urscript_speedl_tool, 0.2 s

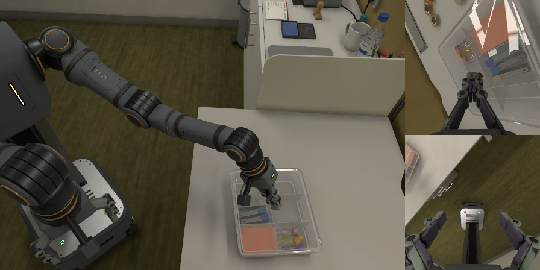R -221 591 215, 0 100 0, -76 0 -65, 106. L 194 805 385, 47 85 -24, -76 53 39, 0. Camera 900, 0 79 61, 100 0 0

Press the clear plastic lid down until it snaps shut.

speedl(in_tool([0.000, 0.000, 0.000, 0.00, 0.00, 0.00]), a=5) # right
rq_move(0) # right
speedl(in_tool([-0.001, 0.000, 0.002, -0.04, 0.02, 0.00]), a=5) # left
rq_move(255) # left
